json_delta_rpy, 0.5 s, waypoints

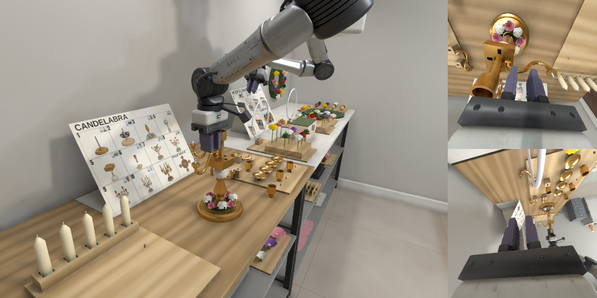R 222 -255 301, 28 49 -82, -86 50 0, 15. L 378 376 226, -1 0 -100, 57 82 0, 20. Base. Camera 333 1071 473, 1 -94 -34, -100 -2 2

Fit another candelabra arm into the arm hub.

{"right": {"position": {"x": -0.3, "y": -0.2, "z": -0.2}}, "left": {"position": {"x": -0.7, "y": 0.2, "z": -12.3}, "rotation": {"roll": 0.1, "pitch": 0.1, "yaw": 0.0}}}
